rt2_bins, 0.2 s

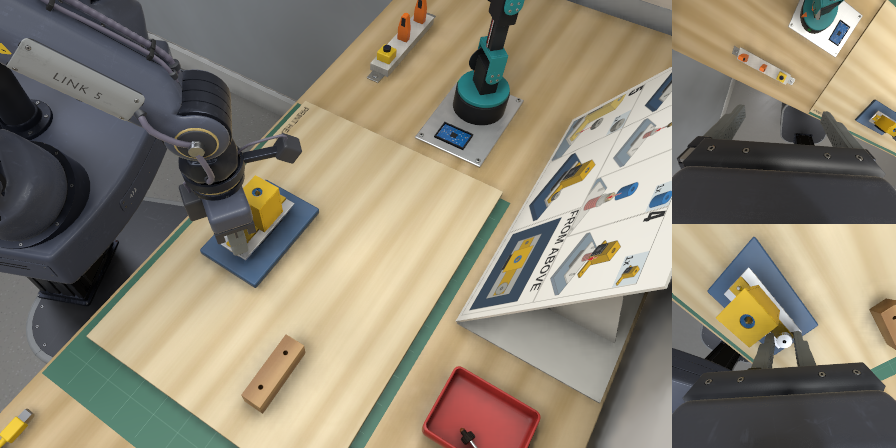R 382 -167 824, 0 0 -100, 54 -84 0, 27. L 512 253 1021, 0 0 -100, 0 -100 0, 110. Base. Camera 604 -531 1459, -12 53 -84, 98 19 -2

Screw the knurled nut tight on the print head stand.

0 128 128 128 128 128 207 192 128 128 128 128 128 128 0 128 128 128
